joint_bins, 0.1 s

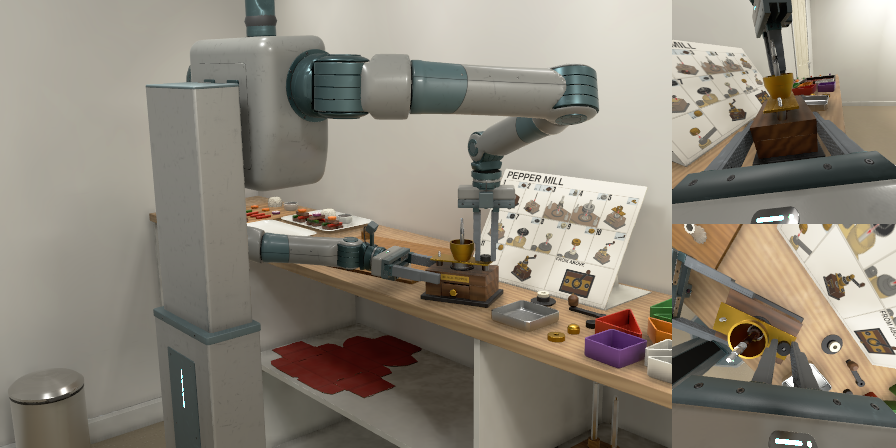R joints 87 37 -113 111 79 -68 36, 535 -175 111, 0 0 -100, 66 -75 0, 24. L joints 7 23 -46 98 107 -21 92, 492 -79 58, 39 -91 -9, -92 -40 0, 100. Torso joints 878. Base. Camera -842 -1400 607, 59 78 -22, 79 -61 -3

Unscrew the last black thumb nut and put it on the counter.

131 127 125 127 130 130 86 20 129 129 127 129 127 129 130 179 127 128 128 128
